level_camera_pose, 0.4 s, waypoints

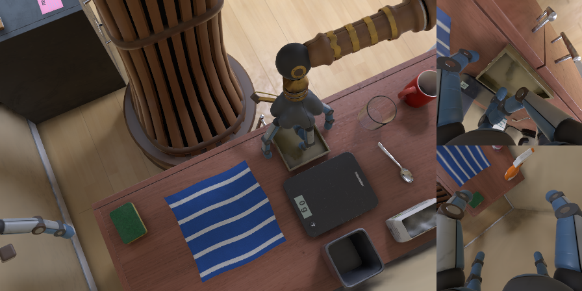R -350 697 -48, 19 93 -32, -82 -3 -58, 195, tips 0 -110 179, 109 0 179, 0 109 179, -109 0 179. L 231 1072 277, 20 89 -41, -39 46 80, 0, tips 0 -34 122, 95 0 179, 0 -20 179, -94 0 179. Camera 1096, 1 97 23, 100 -1 0
R413674238519593468418497442195t500500500i500500500m500500500r500500500 L558768319520589459461546580000t500500500i500500500m500500500r500500500

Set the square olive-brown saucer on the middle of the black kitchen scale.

R412674238519593468418497443195 L558769320520589459461545580000r499500500
